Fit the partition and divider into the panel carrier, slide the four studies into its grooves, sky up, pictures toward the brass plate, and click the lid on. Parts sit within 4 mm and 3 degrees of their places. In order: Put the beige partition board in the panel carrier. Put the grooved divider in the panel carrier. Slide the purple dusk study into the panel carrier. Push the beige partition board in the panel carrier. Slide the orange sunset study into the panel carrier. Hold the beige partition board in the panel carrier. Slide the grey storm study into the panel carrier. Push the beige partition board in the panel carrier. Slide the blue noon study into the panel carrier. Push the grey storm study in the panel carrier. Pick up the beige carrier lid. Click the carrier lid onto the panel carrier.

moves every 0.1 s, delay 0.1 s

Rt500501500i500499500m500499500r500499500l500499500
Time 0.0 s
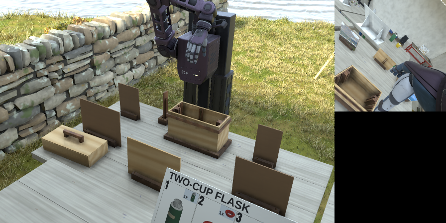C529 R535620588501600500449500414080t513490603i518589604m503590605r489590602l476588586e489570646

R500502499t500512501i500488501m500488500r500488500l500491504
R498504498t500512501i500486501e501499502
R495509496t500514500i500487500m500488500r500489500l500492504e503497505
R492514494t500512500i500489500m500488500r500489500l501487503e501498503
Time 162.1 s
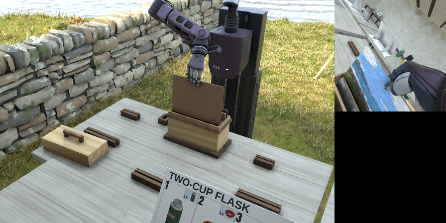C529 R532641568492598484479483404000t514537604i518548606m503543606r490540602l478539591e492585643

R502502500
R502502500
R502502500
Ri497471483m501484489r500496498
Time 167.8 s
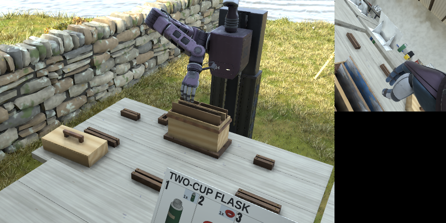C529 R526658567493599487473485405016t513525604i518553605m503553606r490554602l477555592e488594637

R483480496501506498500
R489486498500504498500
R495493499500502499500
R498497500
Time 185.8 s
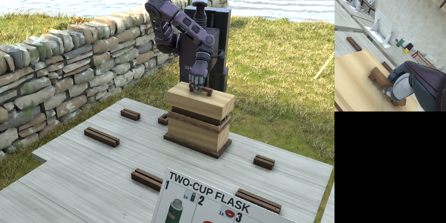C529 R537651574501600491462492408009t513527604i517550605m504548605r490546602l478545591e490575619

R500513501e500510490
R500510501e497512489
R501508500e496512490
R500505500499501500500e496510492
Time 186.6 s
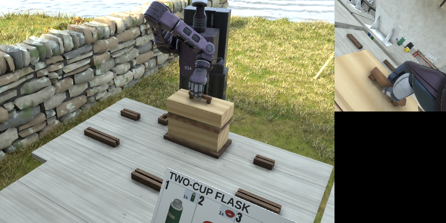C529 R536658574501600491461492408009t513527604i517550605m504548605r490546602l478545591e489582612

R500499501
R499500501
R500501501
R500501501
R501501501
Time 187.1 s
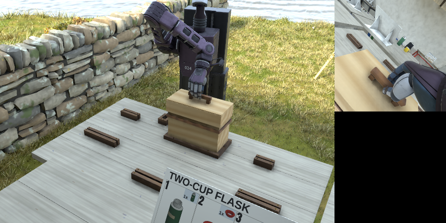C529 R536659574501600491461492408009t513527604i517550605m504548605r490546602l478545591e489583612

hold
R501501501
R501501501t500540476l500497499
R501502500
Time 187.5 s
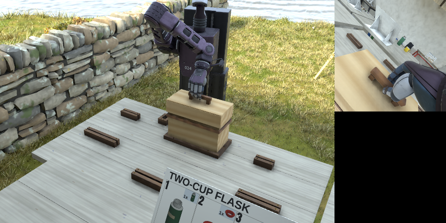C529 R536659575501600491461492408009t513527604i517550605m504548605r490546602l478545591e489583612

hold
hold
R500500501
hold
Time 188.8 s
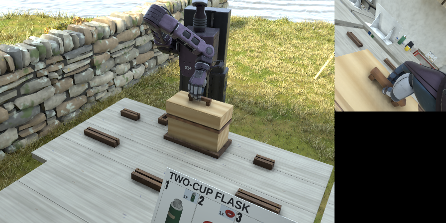C529 R536661574501600492460493409009t513527604i517549605m504548605r490546602l478544591e488585610

R501502501
R501502501
R501503501e498506496
R501504501e497508495
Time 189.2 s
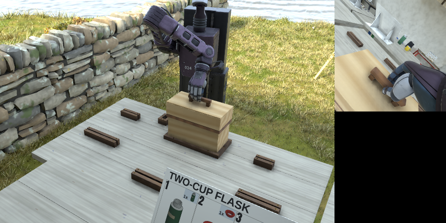C529 R536662574501600492460493409009t513527604i517550605m504548605r490546602l478544591e488586610

R500505501
R500506501
hold
hold
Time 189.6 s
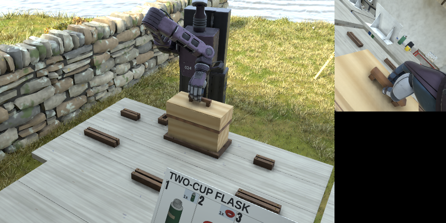C529 R536662574501600491460492409009t513527604i517550605m504548605r490546602l478544591e487588609

hold
R500507501
hold
R500508501
hold
R501509501t506542472i499476487m500487493r501495498l499499500
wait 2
R501508500
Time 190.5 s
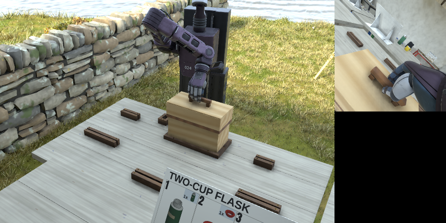C529 R536663574501600491460492409009t515527604i517550605m505548605r490546602l477545591e487588608

R501508500r500495498l501500500
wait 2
R501507500l500498499
R501506500
R501504500
R501502500
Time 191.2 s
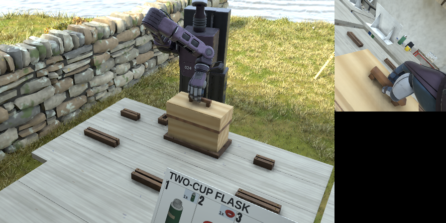C529 R536663574501600491461492408009t515528604i517550605m505548605r489546602l477545591e487588608

R501501500
R501500500
R501499500e502496502
R501498500e504493504
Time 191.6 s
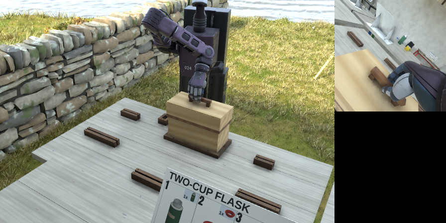C529 R536662574501600492461493408009t515527604i517550605m505548605r489546602l477545591e487588609

R501497500e503494503
Re501497502
hold
R501497501
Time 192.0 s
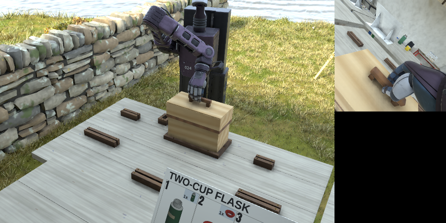C529 R536662574501600492460493408009t515527604i518550605m506548605r489546602l477545591e488586610

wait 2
R501498501t501524490i499487495m499493497r500497499l501500500
R501499500t500501500i500499500m500499500r500499500l500501500
Rt500498500i500502500m500502500r500502500l500502500
R501499501t500497500i501504500m501504500r500504500l499504500
R501498501t499492499i500510499m501511499r499513500l499511500
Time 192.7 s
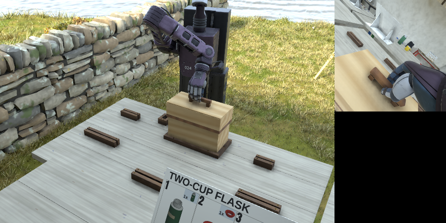C529 R536662574501600492460493408014t515524604i517552605m505550606r489548602l477546591e488586610

R501497501t498479499i500522499m500519499r500522500l499521501
R501495501t498471500i500530500m499530500r501528501l499531498e501494504
R500492500t499473499i500525500m499525501r501525501l500528495e502490508
R500490500m498519500r501518499l501515495e503488510
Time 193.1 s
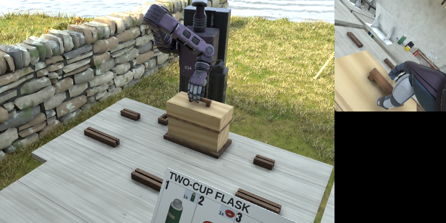C529 R536660574501600492460493409065t513500605i518579606m505576606r489575603l475575592e488585610

R501489501t500494499i500506499r500512499l501508496e503487511
R501483501r500506499e503483515
R499477502l500503498e501479520
R492474504e492481521
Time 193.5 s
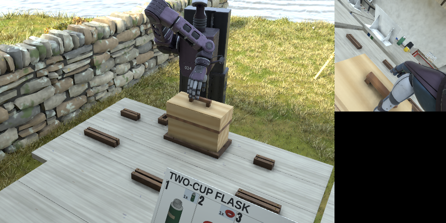C529 R536654574501600492460493409080t513489603i518588605m504589605r490590602l476587586e490579615

R484475506e482486520
R475480508e474490520
R469485510500500501500
R467487512500500502500e470493525
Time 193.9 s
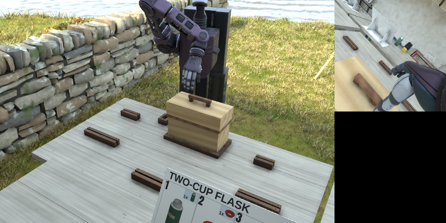C529 R528645577501600492460493409080t513490603i518588605m504589605r490590602l477585587e483573624

R468488513e472493528
R467487513500500502500e471495528
R467486512e468499528
R467487511e468502528
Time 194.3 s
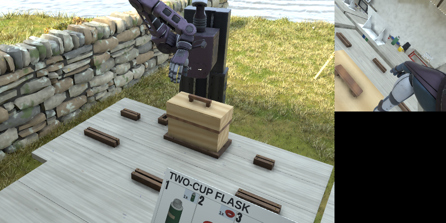C529 R514640583499600491461492408080t513490603i518588605m504589605r490590602l477585587e471570635

R468488511501500502500
R471488511
R476490509
R483493506500499501500
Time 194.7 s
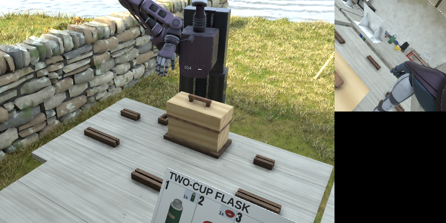C529 R501635587498600492461492408080t513490603i518588605m504589605r490590602l477585587e458572647

R490496504
R496497502
hold
hold
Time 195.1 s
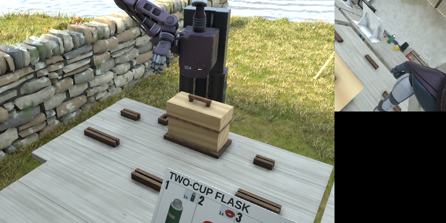C529 R497633589497600492462491408080t513490603i518588605m504589605r490590602l477585587e453574652

R501500500
hold
hold
hold
R501500499
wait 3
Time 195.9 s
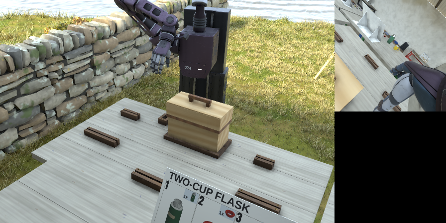C529 R497633589497600492462491408080t513490603i518588605m504589605r490590602l477585587e453574652

hold
hold
hold
hold
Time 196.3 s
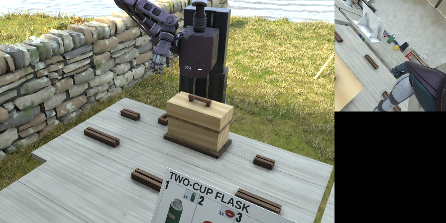C529 R497633589497600492462491408080t513490603i518588605m504589605r490590602l477585587e453574652

hold
hold
hold
hold
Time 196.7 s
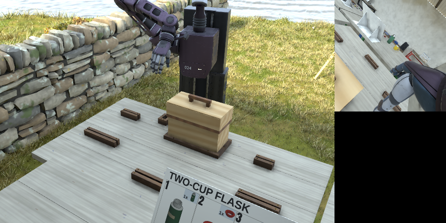C529 R497633589497600492462491408080t513490603i518588605m504589605r490590602l477585587e453574652

done
